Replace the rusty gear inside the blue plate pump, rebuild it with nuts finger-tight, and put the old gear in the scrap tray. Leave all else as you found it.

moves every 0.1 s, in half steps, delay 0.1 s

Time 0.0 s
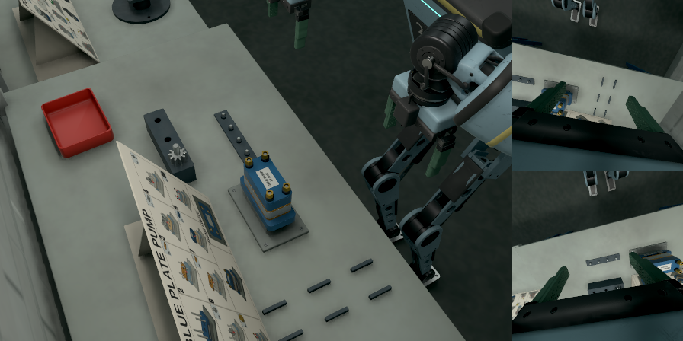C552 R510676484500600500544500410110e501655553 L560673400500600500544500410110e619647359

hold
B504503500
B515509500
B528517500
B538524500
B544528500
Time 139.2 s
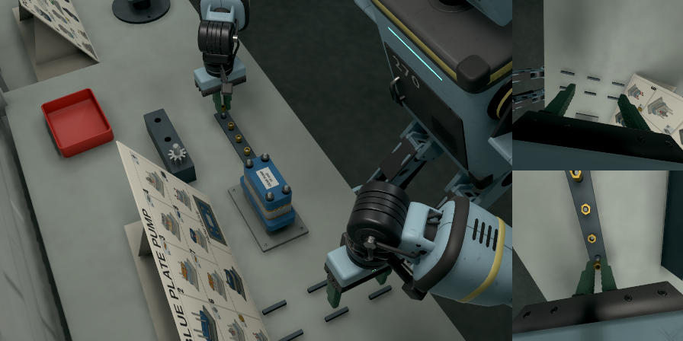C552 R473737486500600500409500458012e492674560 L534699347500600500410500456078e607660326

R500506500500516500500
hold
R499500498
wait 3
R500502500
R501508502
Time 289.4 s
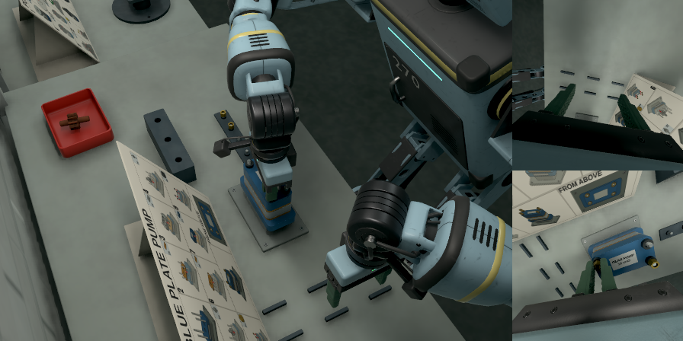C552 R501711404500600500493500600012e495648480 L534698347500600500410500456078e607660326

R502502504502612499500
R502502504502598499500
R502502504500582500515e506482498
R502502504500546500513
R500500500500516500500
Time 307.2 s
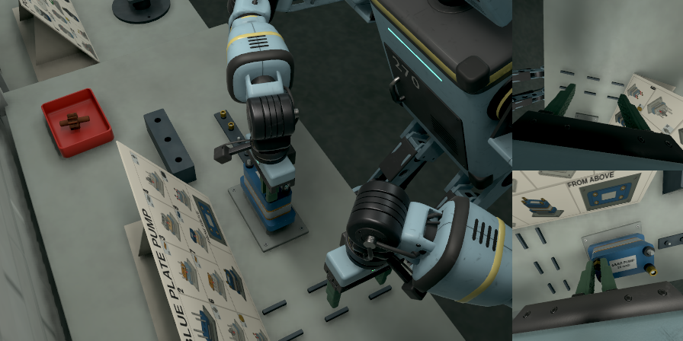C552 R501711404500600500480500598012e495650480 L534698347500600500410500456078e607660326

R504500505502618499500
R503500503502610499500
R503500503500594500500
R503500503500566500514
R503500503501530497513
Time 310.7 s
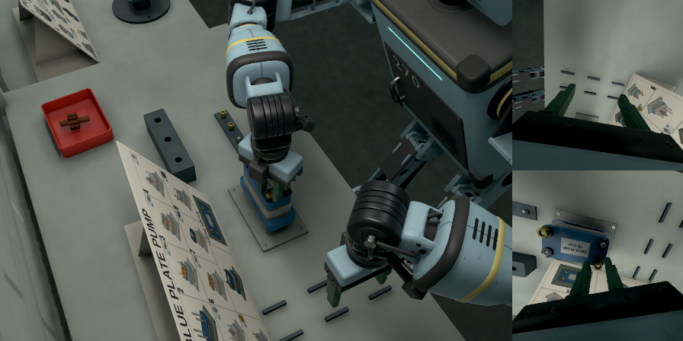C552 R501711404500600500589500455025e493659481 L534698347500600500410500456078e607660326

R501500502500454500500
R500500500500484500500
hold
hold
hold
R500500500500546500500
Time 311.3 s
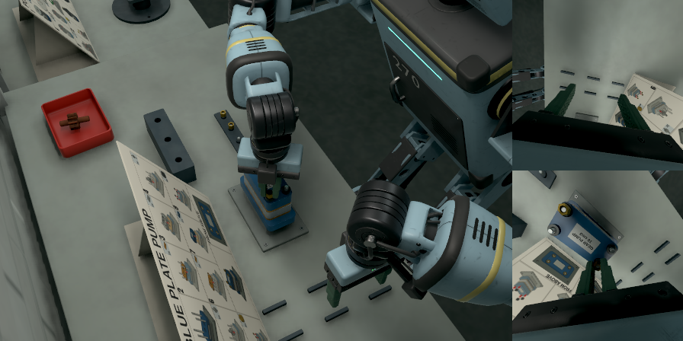C552 R501711404500600500599500483012e493659481 L534698347500600500410500456078e607660326

R500500500500592500500
R500500500500606500500
R498500501500608500500e501488497
R498500501500610500500
R498500501500610500500
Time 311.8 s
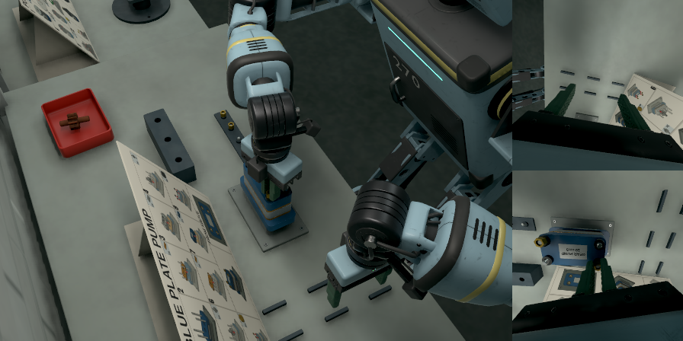C552 R501711404500600500561500421012e493658481 L534698347500600500410500456078e607660326

R496500502500608500500
R497500503500610500500
R497500503502608499500
R498500505502610499500
R498502505502610499500
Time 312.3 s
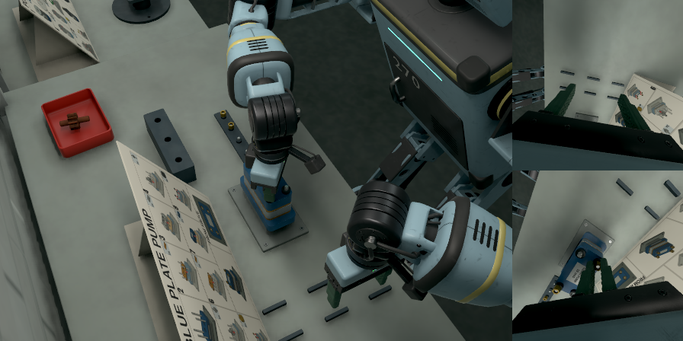C552 R501711403500600499453500412012e494657480 L534698347500600500410500456078e607660326

R499502507502608499500e501486502
R499502507502610499500
R499502507503610501500
R499502509502610499500
R501502508502610499500
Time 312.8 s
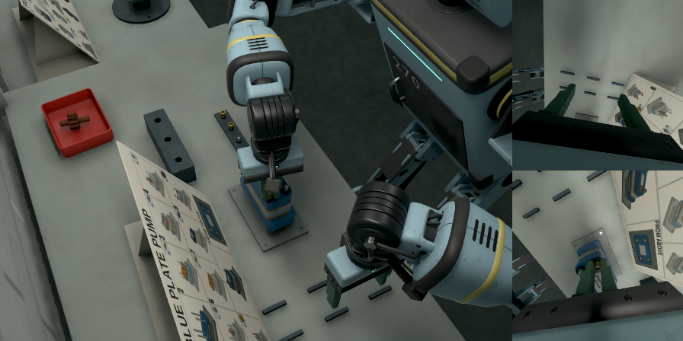C552 R501712403500600499400500496012e494654481 L534698346500600500410500456078e607660326

R501502508504608498500
R501502508504608498500
R503502507504608498500
R503502507502610499500
R505502507501610497500
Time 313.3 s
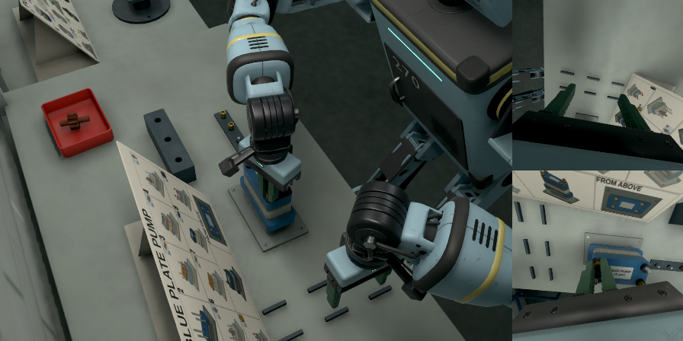C552 R500712403499600499445500584012e494652481 L534698347500600500410500456078e607660326

R505502507501606497500e504484498
R504502505501596497500
R504502505502584499500
R505502502502570499500
R503502503501556497500
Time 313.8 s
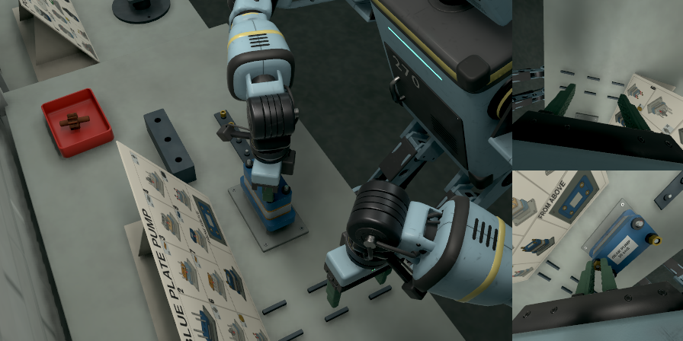C552 R501712404499600499530501595014e495648480 L534698347500600500410500456078e607660326

R502502504501546497500
R500502504502534499500
R502500504502520499500
hold
hold
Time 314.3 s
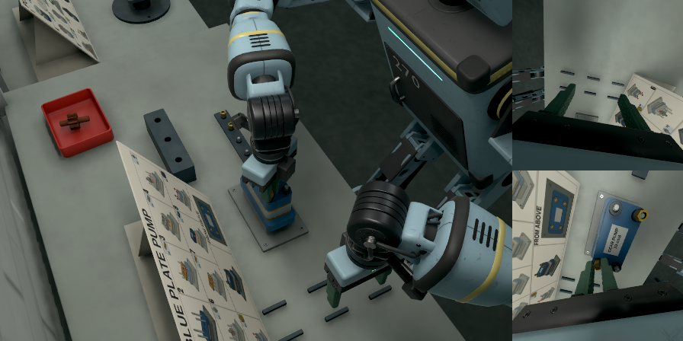C552 R501712404500600500558500581014e495648480 L534698347500600500410500456078e607660326

R502500504500500500514
R502500504500500500510
hold
hold
R500498500
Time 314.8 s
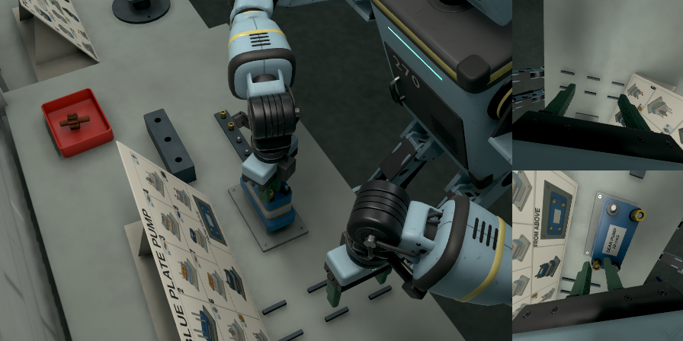C552 R501712404500600500559500581024e495647481 L534698347500600500410500456078e607660326

R500486500
R499470503500496500500
R490464524500480500500
R481466553500462500503
R474484589500442500500
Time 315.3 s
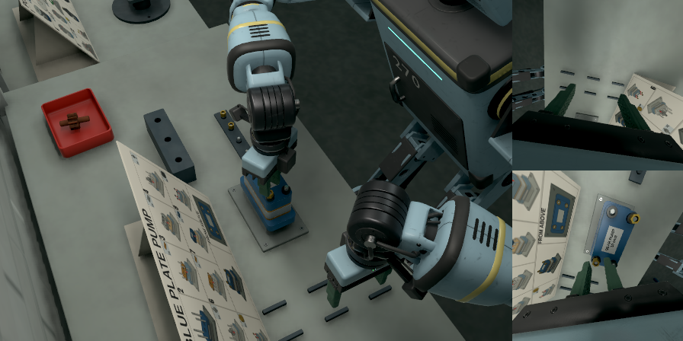C552 R500705408500600500550500587024e493644487 L534698347500600500410500456078e607660326

R469500613502428499495
R463510624502424499500
R460512627500422500500
R460514623500420500500e482514623
R463516618502422499500
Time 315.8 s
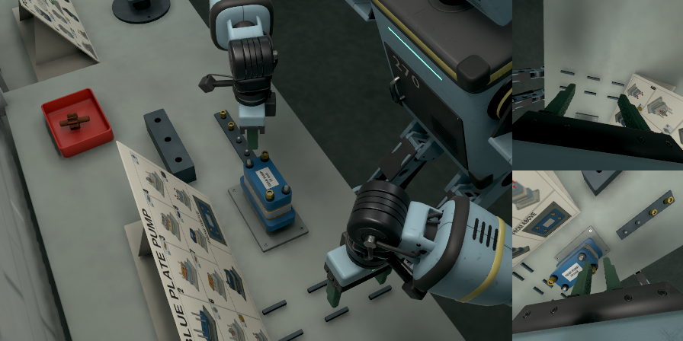C552 R491706439500600499483501599022e484647520 L534698347500600500410500456078e607660326

R462526616502422499500
R461540614502422499500
R464562606502422499500
R470582593500420500500e517542582
R481592562500420500500
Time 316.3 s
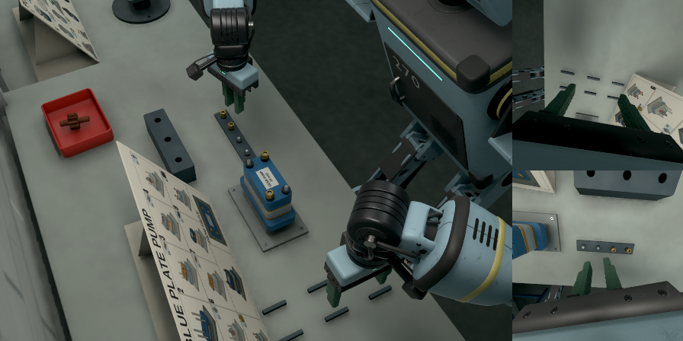C552 R481718470500600500421500562022e487657548 L534698347500600500410500456078e607660326

R489592535501420502500
R496572512501422502500
R498544501500428500500
R499526498500444500500
R499516498500462500500
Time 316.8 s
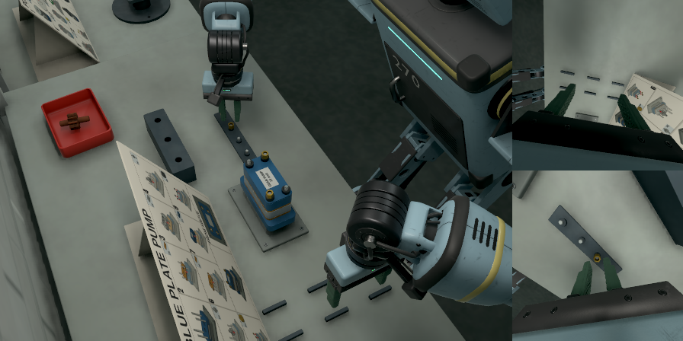C552 R478737476500600500400500495022e487665551 L534698347500600500410500456078e607660326

R502506499500480500500
hold
hold
hold
R497504499
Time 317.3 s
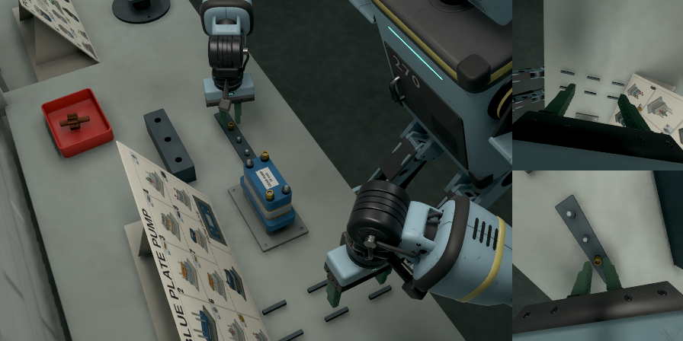C552 R479738476500600500402500482022e487665551 L534698347500600500410500456078e607660326

R499510498e498496494
R501514497
R501514497
R500512500
R500506500
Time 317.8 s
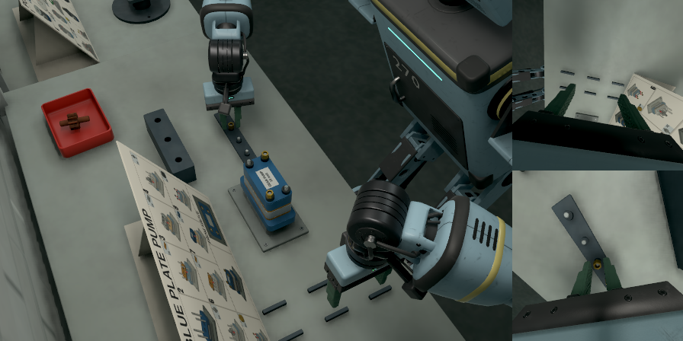C552 R478741476500600500402500482022e487666550 L534698347500600500410500456078e607660326

R500502500
R500500500500500500478
R500500500
hold
hold
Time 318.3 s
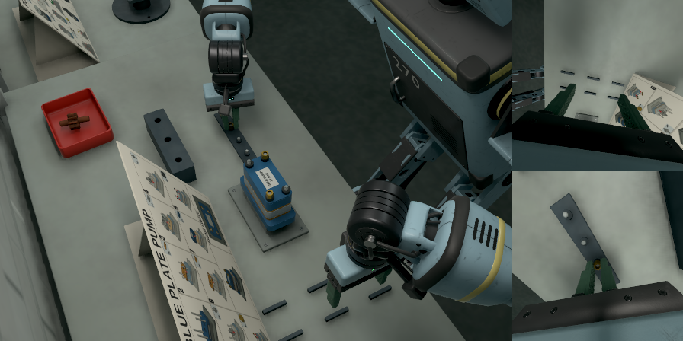C552 R478741476500600500402500482012e487666550 L534698347500600500410500456078e607660326

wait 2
R500488500
R502474499500498500500
R502458495500488500500
R505448487500474500500
R509438466500448500500
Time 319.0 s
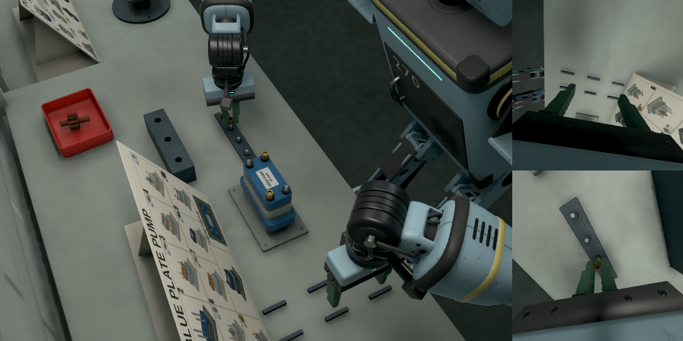C552 R479733474500600500404499472012e487663550 L534698347500600500410500456078e607660326

R514436444502424499500
R514440429500410500500e486468434
R517450421500404500500e487470427
R519456422500404500500e490478424
R519458422500404500500e493484422
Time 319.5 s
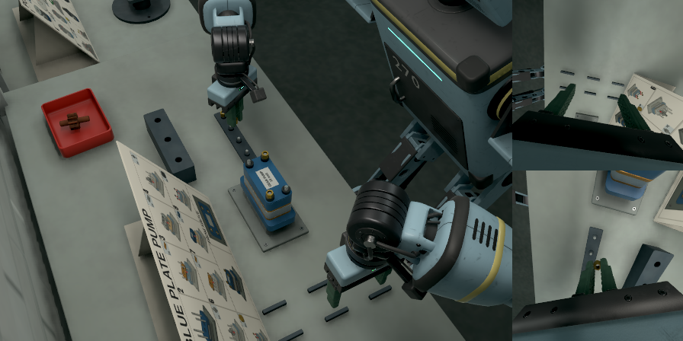C552 R483718456500600500455500411012e483655533 L534698347500600500410500456078e607660326

R519458421500404500500e497486421
R518462419500404500500e502484421
R518460419500402500500
R519458421500404500500
R517470428500404500500
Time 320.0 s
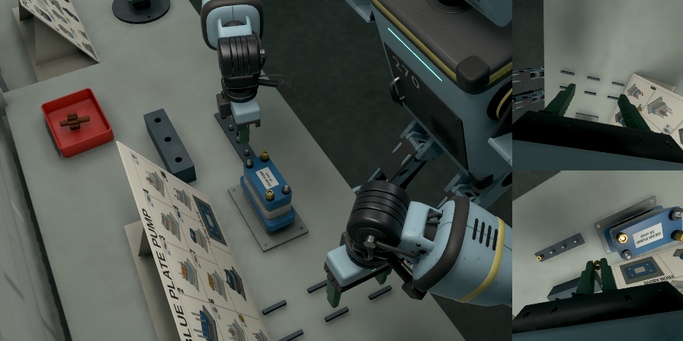C552 R488706433500600500545500411012e484651510 L534698347500600500410500456078e607660326

R515486437498404501500
R512506460498406501500
R506522482500410500500e502516480
R500522496500432500500e500512494
R499516498500456500500e499508503
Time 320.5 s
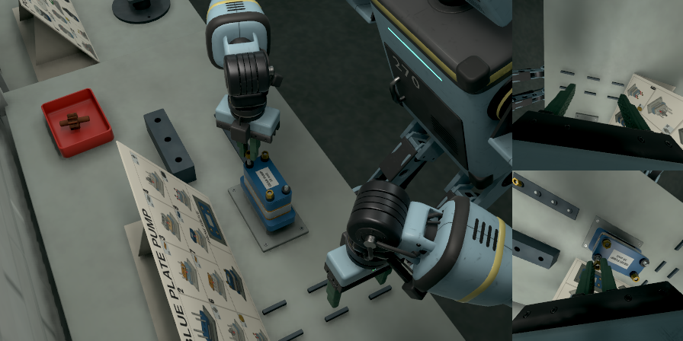C552 R491708424500600500596500471012e485654501 L534698347500600500410500456078e607660326

R500508500500478500500
hold
hold
hold
R500504500
R500506500500504500500
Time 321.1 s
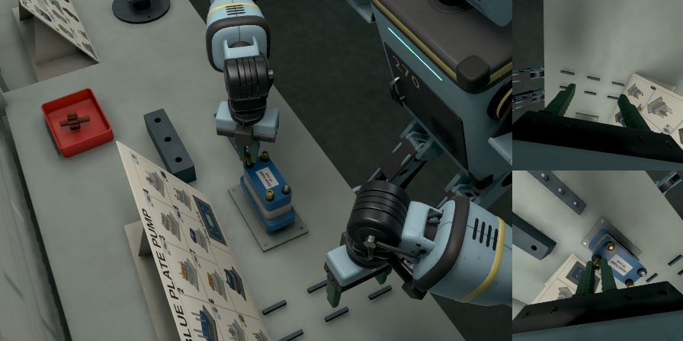C552 R491709424500600500598500481012e485655501 L534698347500600500410500456078e607660326

R500508500500522500500
R500508500500540500500
R499508503500548500500
R498506501500546500500
R498504501500530500500
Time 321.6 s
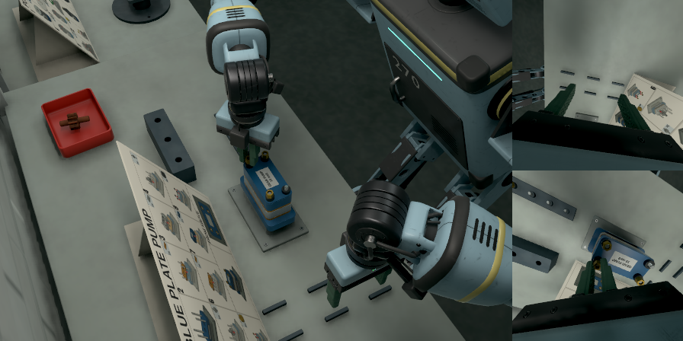C552 R491711424500600500586500450012e485656501 L534698347500600500410500456078e607660326

hold
hold
R498504501500546500500
R500504500500594500500
R500504500500612500500e502488499
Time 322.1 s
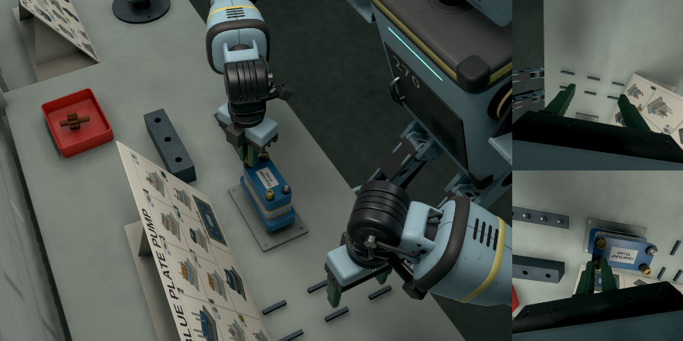C552 R491711424500600500560500420012e485655501 L534698347500600500410500456078e607660326

R500504500500612500500
R500504500500612500500
R500504500500612500500
R500504500500614500500e502488499
R500504500500612500500
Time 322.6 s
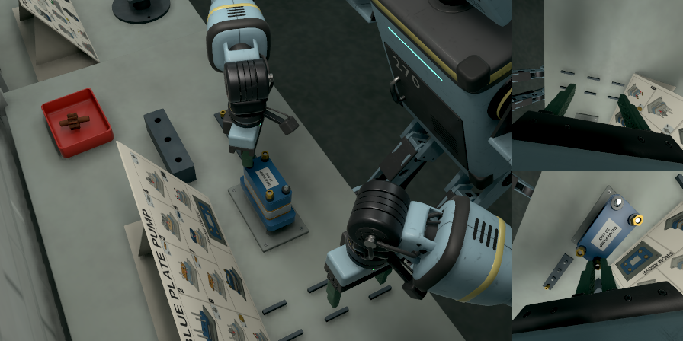C552 R490711424500600500458500409012e486652501 L534698347500600500410500456078e607660326

R500504500500612500500
R500504500500614500500
R500504500500614500500e504484498
R500504500500614500500
R500504500500612500500
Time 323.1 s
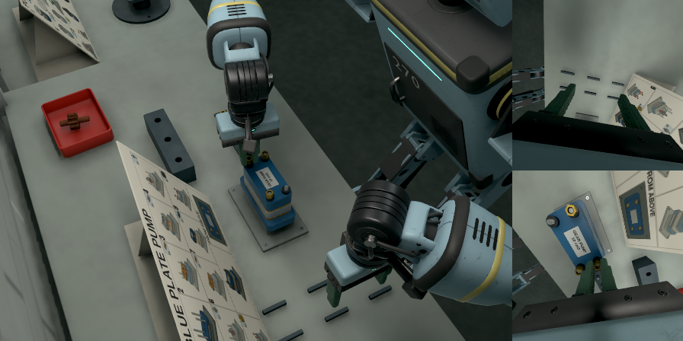C552 R490711424500600500400500493012e487648501 L534698347500600500410500456078e607660326

R500504500500614500500
R500504500500614500500
R500504500500614500500e505484496
R500502500500612500500
R500502500500612500500
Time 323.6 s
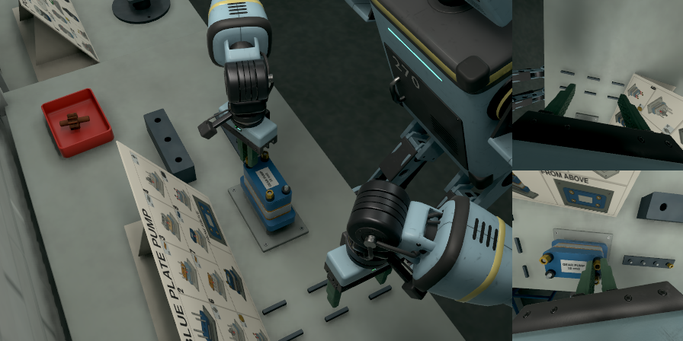C552 R491711424500600500446500584012e488645500 L534698347500600500410500456078e607660326

R500504500500614500500
R500504500500614500500e508478499
R500504500500612500500
R500504500500610500500
R500504500500598500500
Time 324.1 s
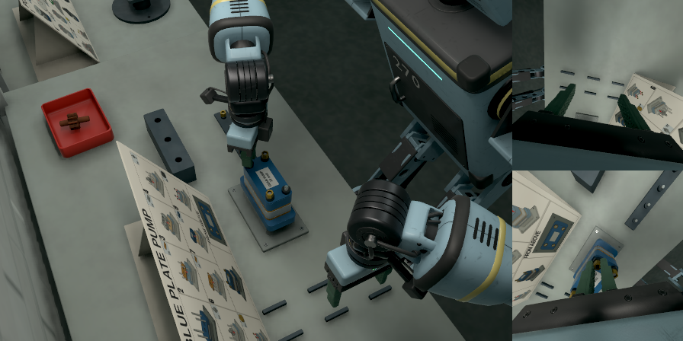C552 R491711424500600500547500588012e489640500 L534698347500600500410500456078e607660326

R500504500500582500514
R500504500500548500513
hold
R500498500
hold
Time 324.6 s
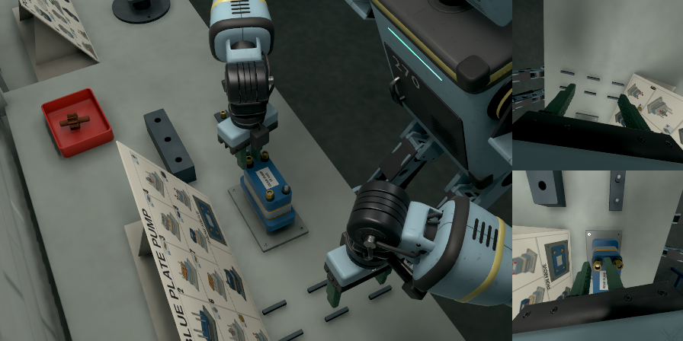C552 R491711424500600500577500564025e490638499 L534698347500600500410500456078e607660326

hold
hold
R498500501500450500500
R498500501500400500500e493514505
R500500500500384500500
R500500500500382500500
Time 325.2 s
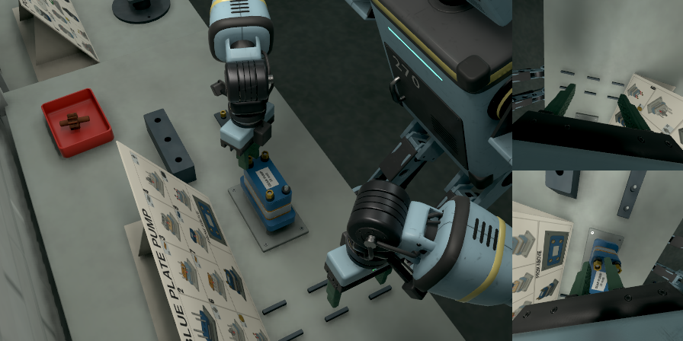C552 R491711424500600500539500592025e489641500 L534698347500600500410500456078e607660326

R499500498502382499500
R499500498500380500500
R500502500500382500500
R498500501500384500500e496512502
R500500500500384500500
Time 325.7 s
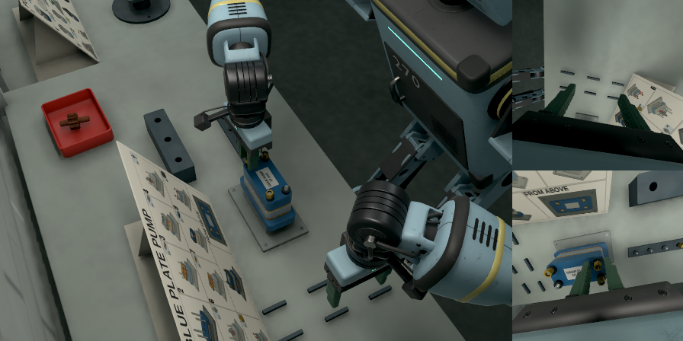C552 R490711424500600500434500575025e487646500 L534698347500600500410500456078e607660326

R500500500500380500500
R500500500500380500500
R500500500500384500500
R502500499500382500500e498508501
R500500500500382500500
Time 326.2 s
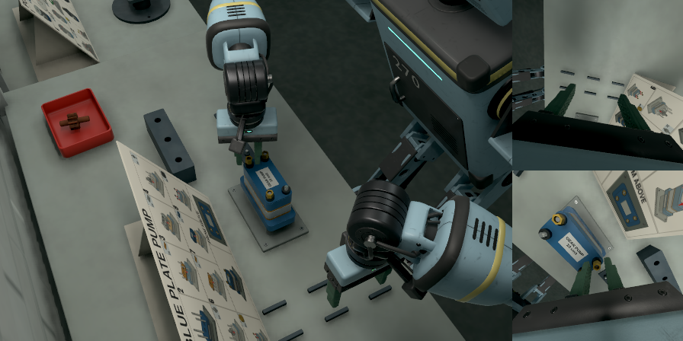C552 R490711424500600500404500474025e486650501 L534698347500600500410500456078e607660326

R500498500500382500500
R500500500500382500500
R500500500500380500500
R500500500500382500500e499506498
R502500499500386500500
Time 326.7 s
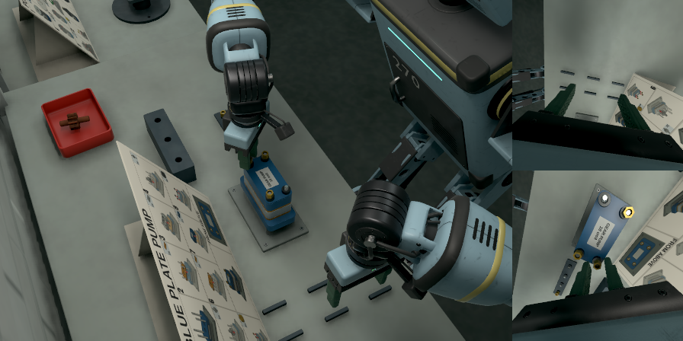C552 R490711424500600500483500402025e486653501 L534698347500600500410500456078e607660326

R502500499500386500500
R500502500502386499500
R500500500500388500500
R500500500500400500500
R500500500500416500475e500498500
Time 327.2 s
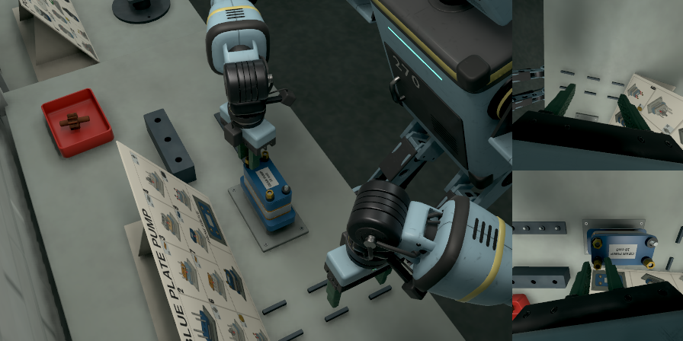C552 R491711424500600500578500437025e485656501 L534698347500600500410500456078e607660326

R500500500500448500500
R500500500500478500500
R500498500
hold
hold
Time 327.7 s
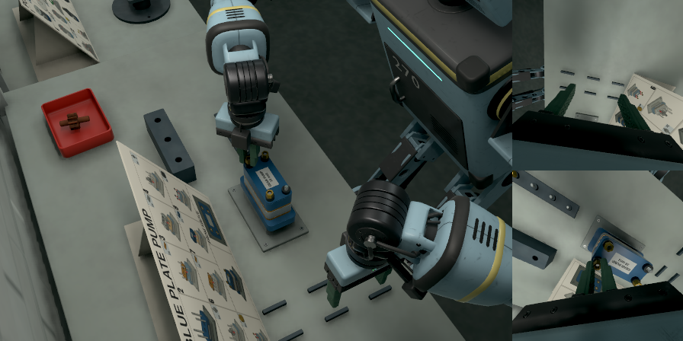C552 R491711424500600500594500465012e485656501 L534698347500600500410500456078e607660326

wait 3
R500496500
hold
hold
R500496500500548500500
R500496500500596500500
R500496500500610500500
R500496500500610500500
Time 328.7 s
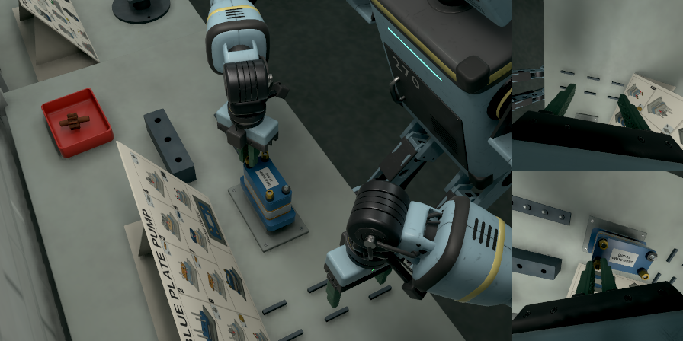C552 R491711424500600500569500427012e485655501 L534698347500600500410500456078e607660326

R500496500500614500500e502488499
R500496500500614500500
R500496500500614500500
R500496500500616500500e503484501
R500496500500620500500
